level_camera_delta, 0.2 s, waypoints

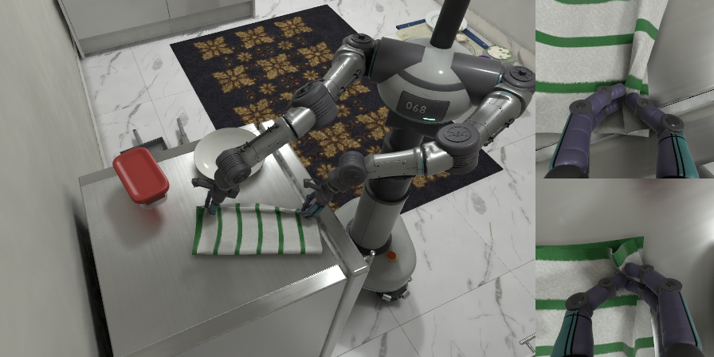R -144 837 564, -40 91 -2, -5 0 100, 0, tips 0 -4 94, 8 5 96, -8 3 95. L 90 838 554, -57 81 -13, -1 15 99, 2, tips 0 7 96, 8 -5 97, -8 -9 97. Camera 860, 0 79 62, 100 0 0

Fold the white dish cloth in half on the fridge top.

R500500500500500500534t500481501i500517500m500518501 L500500500500500500528t500514500i500485500m500489500
